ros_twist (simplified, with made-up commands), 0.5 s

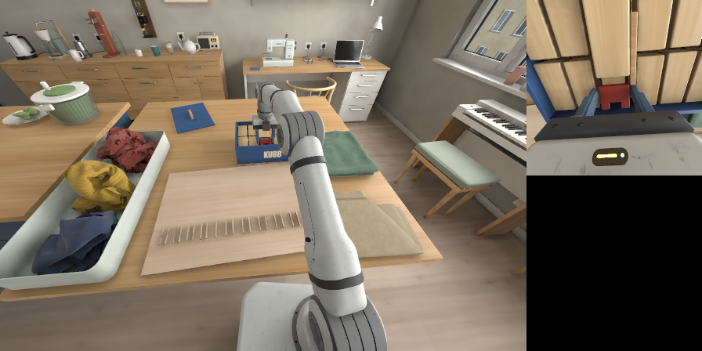R 744 181 944, -1 -1 -100, 15 -99 0, 60. Base. Head 3 46. Camera 4 154 1465, 70 3 -72, 5 -100 0

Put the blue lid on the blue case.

twist: {linear: {x: 0.040, y: -0.030, z: 0.162}, angular: {x: 0.10, y: -0.53, z: 0.00}}
gripper: {position: 0.037}
cmd_vel: {linear: {x: 0.000, y: 0.000}, angular: {z: 0.000}}
head: {pan: 0.00, tilt: 0.00}
